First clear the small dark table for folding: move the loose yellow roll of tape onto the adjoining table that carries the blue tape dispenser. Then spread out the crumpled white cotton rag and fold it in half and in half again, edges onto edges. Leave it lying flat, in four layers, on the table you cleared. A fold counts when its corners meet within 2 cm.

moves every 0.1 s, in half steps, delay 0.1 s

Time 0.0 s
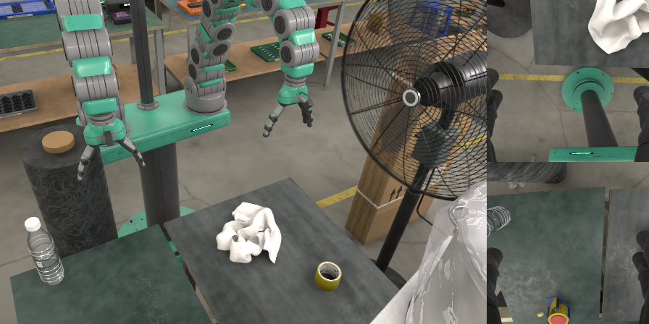C539 R430669450500600500587500549126t500425646i512574647m488574647e407579506 L546670509500600500413500451126t500575645i512426647m488426647e513584560

hold
R515506499499498498500t500506500i500494500m500494500
R539514496497496497500t500512500i500489500m500489500
R565524491494494496500t500511500i500489500m500489500
R585532489492494494500t500509499i500491499m500491499
R597538487491492492500t500500501i500499500m500499500
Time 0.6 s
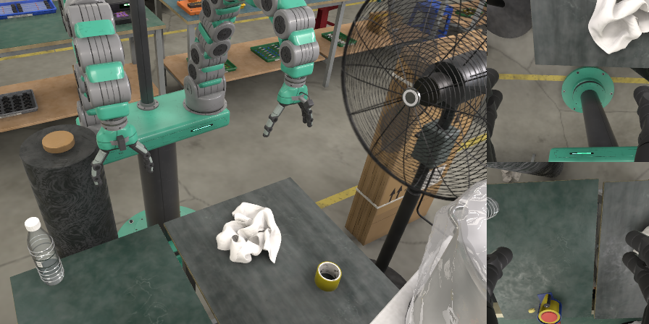C539 R439672449502600498586499552108t500437646i512562647m488562647e411581505 L546670509500600500413500451126t500575645i512426647m488426647e513584560

R601540486491492490500t500511503i500491502m500491502
R602542485491492490500t500499500i500498500m500498500
R604542484489492491500t500501498
R605540486489490491500t500498498
R605538486490490489500t500513500i500491500m500491500
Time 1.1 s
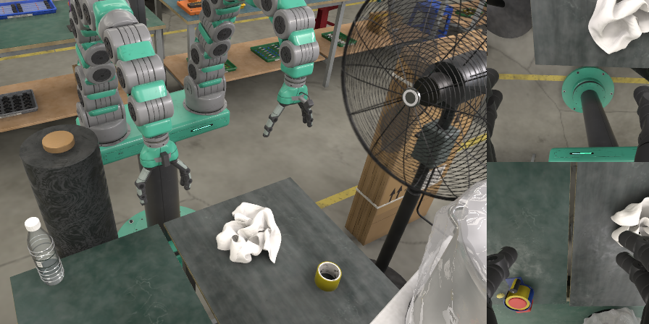C539 R466682445509599490582498558100t500440646i512557647m488557647e426588501 L546670509500600500413500451126t500575645i512426647m488426647e513584560

R601540488491492490500t500501500i500501500m500501500
R602542485491492490500
R604540484489490491500
R604540484489490491500
R605540486488492489500
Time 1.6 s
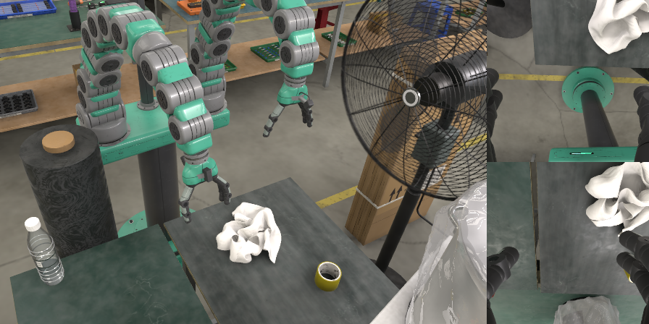C539 R493693441517597483576498564099t500442646i512558647m488558647e442597497 L546670509500600500413500451126t500575645i512426647m488426647e513584560

R603540487490492489500
R602542485491490490500
R604542484491490490500
R604538484488492489500
R602542485488492489500
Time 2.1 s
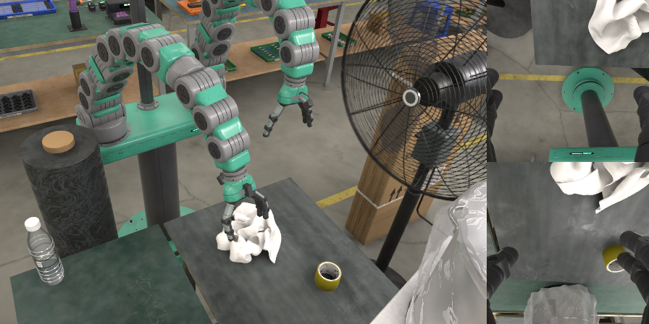C539 R520703437526594478571497570099t500441646i512558647m488558647e459610494 L546670509500600500413500451126t500575645i512426647m488426647e513584560

R602540485488490489500
R602542485491490490500
R604542484491492490500
R604540484490492489500
R602540485488490489500
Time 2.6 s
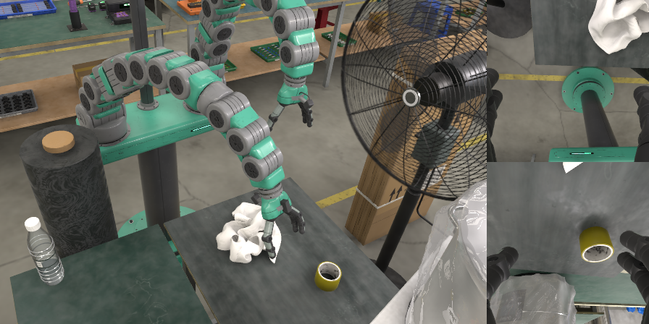C539 R547713434534590473565498576099t500441646i512558647m488558647e476626491 L546670509500600500413500451126t500575645i512426647m488426647e513584560

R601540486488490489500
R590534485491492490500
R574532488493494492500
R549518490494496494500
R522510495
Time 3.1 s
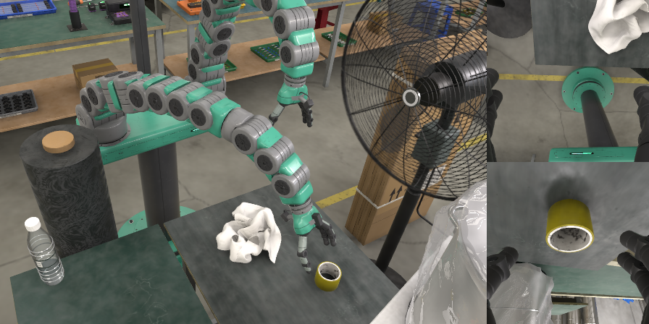C539 R569722431542585469560500580099t500441646i512558647m488558647e489646488 L546670509500600500413500451126t500575645i512426647m488426647e513584560

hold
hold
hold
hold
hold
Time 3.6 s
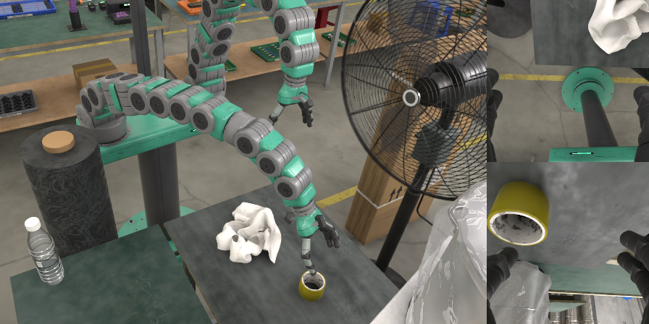C539 R571722430543585468559500580099t500441646i512558647m488558647e490649487 L546670509500600500413500451126t500575645i512426647m488426647e513584560

R484500490503502501500t500503500i500498500m500498500
R470500478503504503500t500504500i500496500m500496500
R458502470504506507500t500504500
R460508467504508507500t500503500i500496500m500496500
R470524468504506505500i500496500m500496500
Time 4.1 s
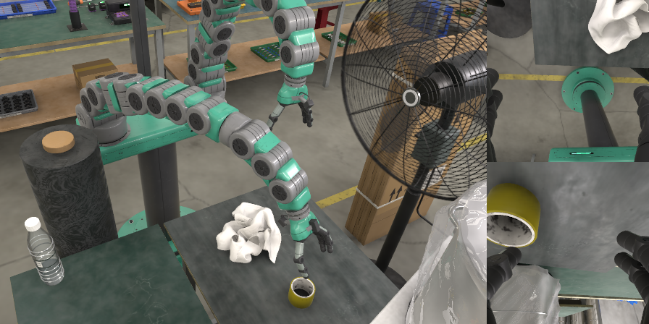C539 R564723426539587469562500578093t500445646i512555647m488555647e488648485 L546670509500600500413500451126t500575645i512426647m488426647e513584560

R487540473503504503500t500502500
R501552478t500502500
R511552484t500504500i500496500m500496500
R515542489t500500499i500499500m500499500
R510538492t500503500i500497500m500497500
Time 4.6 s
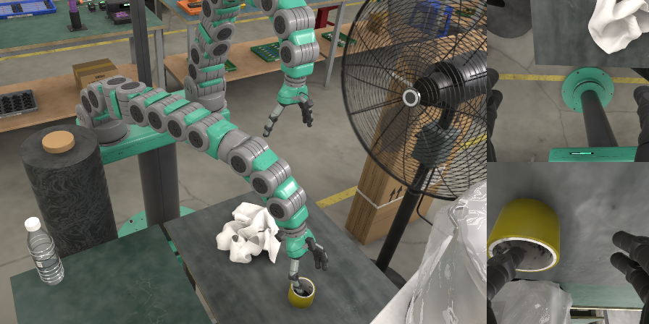C539 R563732420537588470564500577086t500448646i512551647m488551647e488658479 L546670509500600500413500451126t500575645i512426647m488426647e513584560

R507522496t500499500i500501500m500501500
R503504497
Rt500499500
hold
R500496500
R500480500
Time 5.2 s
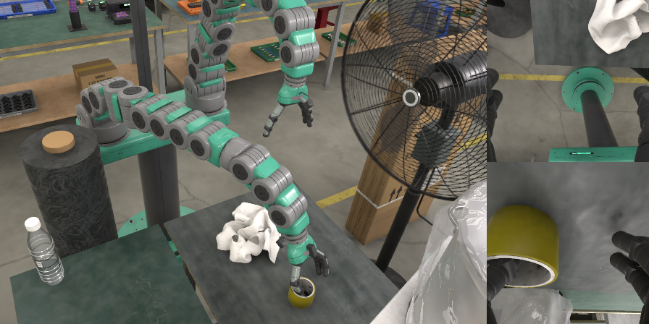C539 R564738419537588470564500577085t500448646i512550647m488550647e489664478 L546670509500600500413500451126t500575645i512426647m488426647e513584560

R498460501
R494446500
R486444496
R468456494503504503500
R455474492504506505500
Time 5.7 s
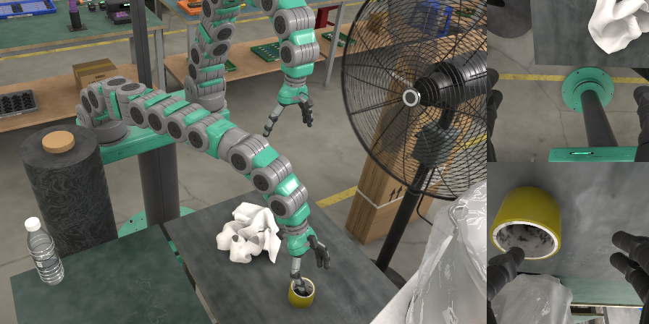C539 R563728419537588469564500577085t500448646i512550647m488550647e488656479 L546670509500600500413500451126t500575645i512426647m488426647e514584560

R458500487503506503500
R468524485503504503500
R489546485
R508552485
R513548487
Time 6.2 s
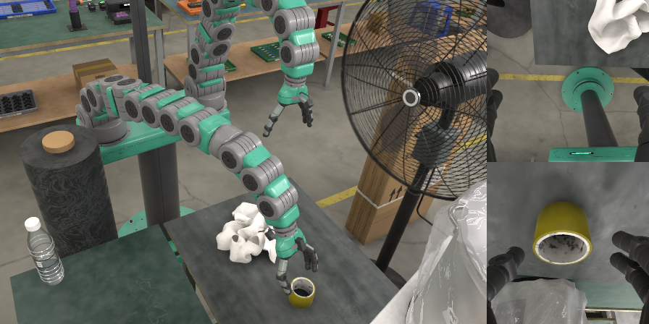C539 R554729415533590470567500574085t500448646i512550647m488550647e484653476 L546670509500600500413500451126t500575645i512426647m488426647e513584560

R510540491
R507524496
hold
hold
hold
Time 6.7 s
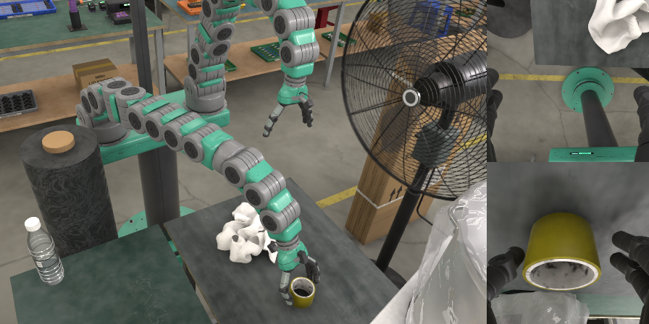C539 R556738413533590470567500574085t500448646i512550647m488550647e486663474 L546670509500600500413500451126t500575645i512426647m488426647e513584560

Rt500506500i500496500m500496500
hold
Ri500496500m500496500
Ri500496500m500496500
Ri500496500m500496500
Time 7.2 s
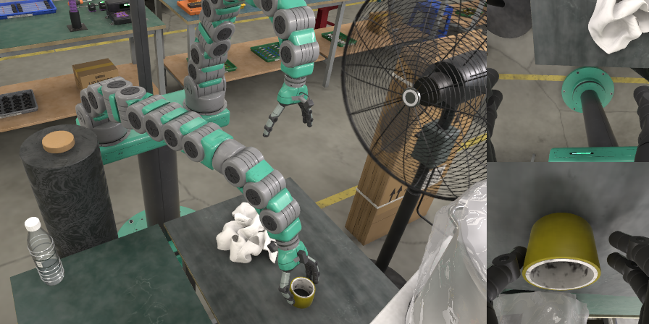C539 R556737413533590470567500574076t500453646i512547647m488547647e486663474 L546670509500600500413500451126t500575645i512426647m488426647e513584560

Rt500501500i500496500m500496500
Rt500503500i500495500m500495500
Ri500495500m500495500
Rt500504500i500495500m500495500
Rt500505500i500495500m500495500
Rt500505500i500495500m500495500
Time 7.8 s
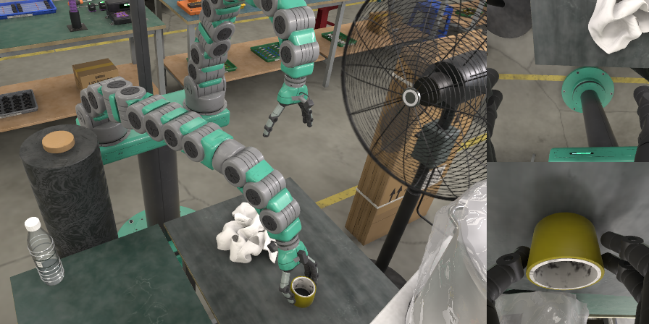C539 R556737413533590470567500574065t500457646i512539647m488539647e486663474 L546670509500600500413500451126t500575645i512426647m488426647e513584560

Rt500505500i500495500m500495500
Rt500499500i500495500m500499500
Rt500505499i500497499m500496499
Rt500514498i500491498m500490498
Rt500523495i500485497m500484497
Rt500524495i500484497m500483497
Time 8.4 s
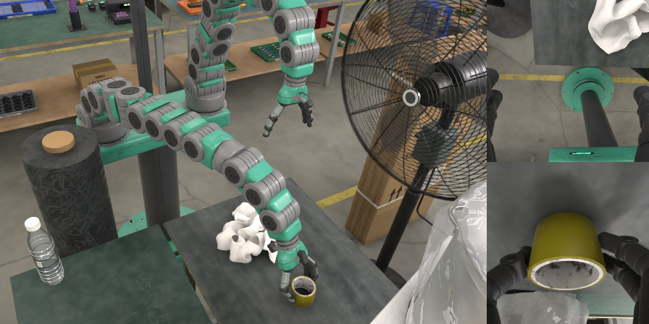C539 R556737413533590470567500574058t500460645i512535647m488535647e486663474 L546670509500600500413500451126t500575645i512426647m488426647e513584560

Rt500524494i500482496m500482496
Rt500523495m500481496
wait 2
R500476500
R500450500
R496422499
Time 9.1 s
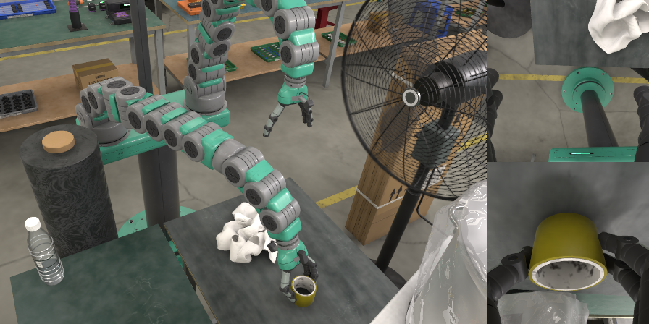C539 R556736413533590470567500574056t500462645i512535646m488535646e486662474 L546670509500600500413500451126t500575645i512426647m488426647e513584560

R487414498
R460424494500502500500
R434448490501504502500
R414470488501510502500
R408492488503514501500
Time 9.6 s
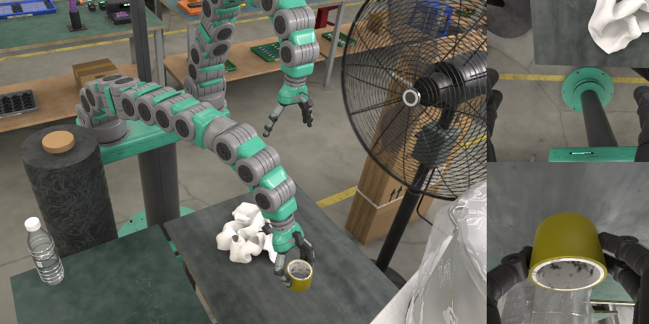C539 R549717412533589469568500573056t500462645i512535646m488535646e479645476 L546670509500600500413500451126t500575645i512426647m488426647e514584560

R401502486500516500500
R396506486500516500500
R394508486501516502500
R394504485501514502500
R394508486503514501500
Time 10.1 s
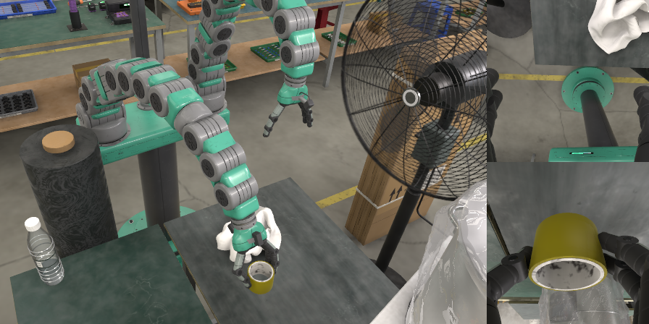C539 R523717409529589465577500563056t500462645i512535646m488535646e465630477 L546670509500600500413500451126t500575645i512426647m488426647e514584560

R396506486500514500500
R394508486501514502500
R394506485501512502500
R394506486501512502500
R394504485501514502500
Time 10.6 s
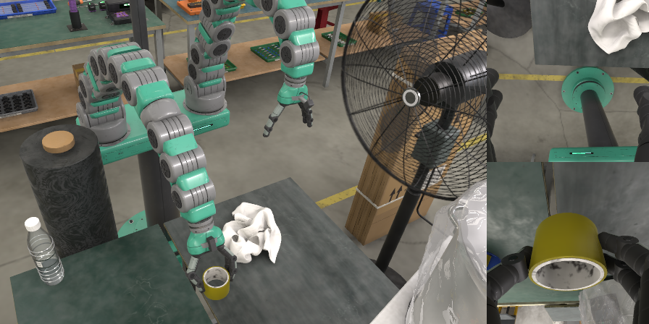C539 R495719405524589463584500554056t500462645i512535646m488535646e448623475 L546670509500600500413500451126t500575645i512426647m488426647e514584560

R394510485501516502500
R396508484500518500500
R398516485500516500500
R401528488500512500500
R425548489501508502500
